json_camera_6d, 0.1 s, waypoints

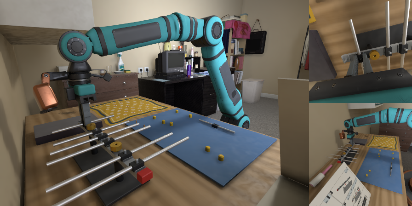R -222 57 529, 3 96 27, 66 19 -73, 15. Base. Camera 303, -3 -96 -27
{"arm": {"position": [-0.222, 0.057, 0.529], "rotation": [0.754, -0.201, 0.625, 0.656, 0.186, -0.732], "gripper": 0.015}, "base": [0.000, 0.000, 0.000]}

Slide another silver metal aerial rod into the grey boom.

{"arm": {"position": [-0.222, 0.059, 0.530], "rotation": [0.755, -0.200, 0.625, 0.655, 0.181, -0.734], "gripper": 0.000}, "base": [0.000, 0.000, 0.000]}
